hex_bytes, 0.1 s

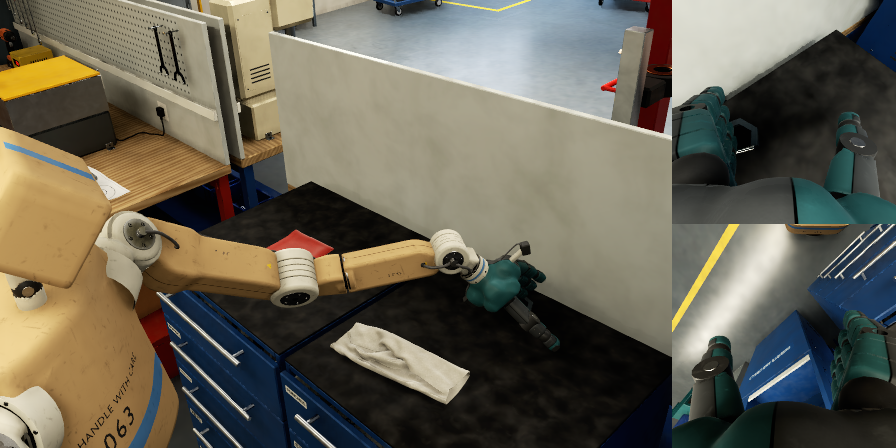R 169 898 420, 0 100 0, 7 0 100, 156, tips 0 -96 181, 43 93 184, 14 93 184, -14 93 184, -43 93 184. L 372 950 1150, 73 68 4, 5 0 -100, 156, tips 0 96 180, 43 -93 184, 14 -93 184, -14 -93 184, -43 -93 184. Camera 1001, -4 52 86, 100 7 0

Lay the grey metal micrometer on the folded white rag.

8047FD7FE80080080000080080080080080080080080080080080080080080080078A7F079882C7D37D3000800800800800800800800800800800800800800800800
